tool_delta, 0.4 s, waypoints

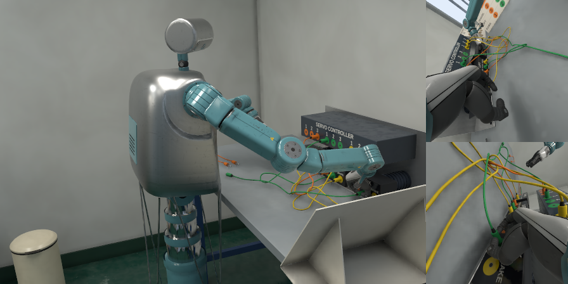R 495 629 1433, 39 90 19, -42 -1 91, 3, tips 20 34 106, 19 58 107, 6 45 63. L 195 541 1832, 20 97 15, -60 0 80, 13, tips 18 -27 107, 17 -66 108, 7 -44 74. Base. Camera 653, -2 26 96, 100 7 0

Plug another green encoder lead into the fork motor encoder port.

R489499502498499494497t500516492i503484490m500500500 L500500501500500500499t500500500i500500500m500500500
